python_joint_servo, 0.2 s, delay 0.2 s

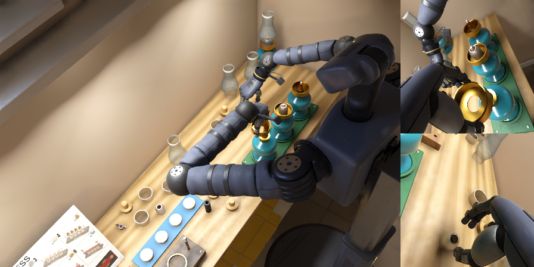R joints 63 35 -88 65 111 -48 -66, 582 -156 82, 0 0 -100, 19 98 0, 41, tips 15 19 124, 23 75 125, 6 75 125, -10 40 66, -21 39 60. L joints 71 37 -85 126 59 -60 25, 390 -2 247, 0 0 -100, -40 91 0, 66, tips 15 -6 125, 24 -87 126, 6 -87 125, -10 -43 56, -22 -42 51. Torso joints 858. Base. Camera -246 708 1479, 50 -34 -79, -68 -73 -11
right.servo_j([1.107, 0.611, -1.530, 1.137, 1.935, -0.835, -1.151])
right.gripper.move(0.041)
right.move_thumb(0.015, 0.019, 0.124)
right.move_index(0.023, 0.075, 0.125)
right.move_middle(0.006, 0.075, 0.125)
right.move_ring(-0.010, 0.040, 0.066)
right.move_little(-0.021, 0.039, 0.060)
left.servo_j([1.233, 0.648, -1.481, 2.203, 1.024, -1.040, 0.443])
left.gripper.move(0.066)
left.move_thumb(0.015, -0.006, 0.125)
left.move_index(0.024, -0.087, 0.126)
left.move_middle(0.006, -0.087, 0.125)
left.move_ring(-0.010, -0.043, 0.056)
left.move_little(-0.022, -0.042, 0.051)
torso.move(0.858)
base.move(0.000, 0.000, 0.000)

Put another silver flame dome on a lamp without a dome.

right.servo_j([1.107, 0.612, -1.531, 1.138, 1.935, -0.835, -1.149])
right.move_index(0.023, 0.074, 0.125)
right.move_middle(0.006, 0.074, 0.125)
left.servo_j([1.205, 0.545, -1.483, 2.167, 0.909, -1.100, 0.592])
left.gripper.move(0.051)
left.move_thumb(0.016, -0.017, 0.125)
left.move_index(0.023, -0.083, 0.126)
left.move_middle(0.006, -0.080, 0.124)
